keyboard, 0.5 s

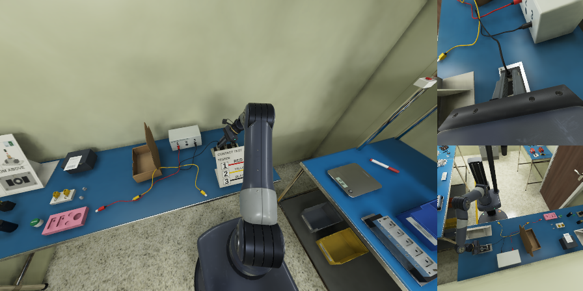R 8 669 626, -65 73 -19, -28 0 96, 13. Base. Camera 737, 0 74 68, 100 0 0

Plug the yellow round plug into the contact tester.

> d2 r2 w2 z11
